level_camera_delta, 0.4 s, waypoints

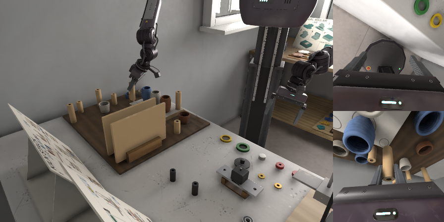R -185 489 1129, -48 86 14, -28 -1 -96, 27. L 485 532 892, -26 96 -11, -90 -20 40, 110. Base. Camera 1322, -1 49 87, 100 1 0

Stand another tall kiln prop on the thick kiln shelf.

R505529507500502500494 L499500500
